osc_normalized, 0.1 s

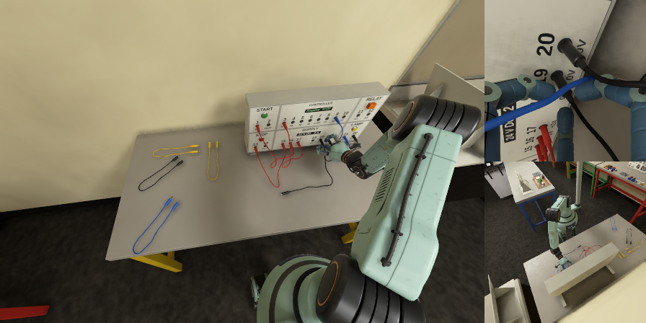R 578 -295 67, 88 14 -44, -47 26 -84, 23, tips 0 -19 132, 17 10 133, -17 10 132. Base. Head -9 54. Camera 40 199 762, 58 -9 -81, -15 -99 0

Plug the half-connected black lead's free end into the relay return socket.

[-0.037, -0.006, 0.027, 0.000, 0.000, 0.000, 0.67, 0.000, 0.000, 0.000, 0.000, 0.000, 0.000, 0.000, 0.000, 0.000, 0.000, 0.000, 0.000, 0.000, 0.000]
